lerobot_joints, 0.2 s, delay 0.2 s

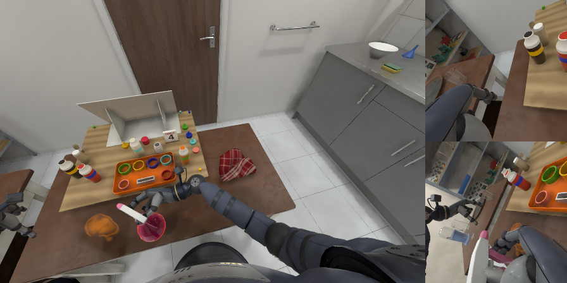R joints 15 0 -52 81 91 -56 21, 282 232 158, -78 62 4, 59 76 -28, 44, tips 17 19 124, 23 76 126, 6 79 126, -10 43 56, -22 42 51. L joints -35 34 47 119 30 -75 33, 297 585 150, 0 0 -100, -66 -75 0, 96, tips 15 12 123, 24 -104 125, 6 -106 125, -10 -40 66, -22 -39 59. Torso joints 745. Base. Camera 127 -6 701, 63 -6 -77, -9 -100 0
{"right_j1.pos": 15.5, "right_j2.pos": -0.1, "right_j3.pos": -51.5, "right_j4.pos": 81.4, "right_j5.pos": 91.3, "right_j6.pos": -55.6, "right_j7.pos": 21.5, "right_grip.pos": 45, "right_thumb_x.pos": 16.5, "right_thumb_y.pos": 18.8, "right_thumb_z.pos": 124.1, "right_index_x.pos": 23.0, "right_index_y.pos": 75.8, "right_index_z.pos": 125.8, "right_middle_x.pos": 5.7, "right_middle_y.pos": 78.9, "right_middle_z.pos": 125.5, "right_ring_x.pos": -10.4, "right_ring_y.pos": 42.7, "right_ring_z.pos": 55.9, "right_little_x.pos": -22.0, "right_little_y.pos": 42.2, "right_little_z.pos": 51.2, "left_j1.pos": -34.9, "left_j2.pos": 34.3, "left_j3.pos": 46.8, "left_j4.pos": 119.2, "left_j5.pos": 29.8, "left_j6.pos": -75.2, "left_j7.pos": 33.4, "left_grip.pos": 100, "left_thumb_x.pos": 14.9, "left_thumb_y.pos": 12.4, "left_thumb_z.pos": 122.9, "left_index_x.pos": 23.5, "left_index_y.pos": -104.0, "left_index_z.pos": 124.9, "left_middle_x.pos": 6.2, "left_middle_y.pos": -106.3, "left_middle_z.pos": 125.1, "left_ring_x.pos": -9.7, "left_ring_y.pos": -40.4, "left_ring_z.pos": 66.0, "left_little_x.pos": -21.7, "left_little_y.pos": -38.9, "left_little_z.pos": 59.1, "t1.pos": 744.9, "forward.pos": 0.0, "left.pos": 0.0, "turn_left.pos": 0.0}

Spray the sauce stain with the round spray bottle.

{"right_j1.pos": 14.5, "right_j2.pos": -1.1, "right_j3.pos": -51.5, "right_j4.pos": 74.1, "right_j5.pos": 100.4, "right_j6.pos": -54.0, "right_j7.pos": 6.5, "right_grip.pos": 30, "right_thumb_x.pos": 20.7, "right_thumb_y.pos": 46.0, "right_thumb_z.pos": 117.0, "right_index_x.pos": 21.1, "right_index_y.pos": 54.7, "right_index_z.pos": 120.8, "right_middle_x.pos": 5.7, "right_middle_y.pos": 67.5, "right_middle_z.pos": 123.0, "right_ring_x.pos": -10.6, "right_ring_y.pos": 42.9, "right_ring_z.pos": 55.7, "right_little_x.pos": -21.4, "right_little_y.pos": 41.4, "right_little_z.pos": 51.8, "left_j1.pos": -34.9, "left_j2.pos": 34.3, "left_j3.pos": 46.7, "left_j4.pos": 119.1, "left_j5.pos": 29.8, "left_j6.pos": -75.1, "left_j7.pos": 33.4, "left_grip.pos": 100, "left_thumb_x.pos": 15.0, "left_thumb_y.pos": 12.6, "left_thumb_z.pos": 123.3, "left_index_x.pos": 23.6, "left_index_y.pos": -105.7, "left_index_z.pos": 124.3, "left_middle_x.pos": 6.2, "left_middle_y.pos": -106.5, "left_middle_z.pos": 125.1, "left_ring_x.pos": -9.7, "left_ring_y.pos": -40.5, "left_ring_z.pos": 65.6, "left_little_x.pos": -21.5, "left_little_y.pos": -39.1, "left_little_z.pos": 58.9, "t1.pos": 745.3, "forward.pos": 0.0, "left.pos": 0.0, "turn_left.pos": 0.0}
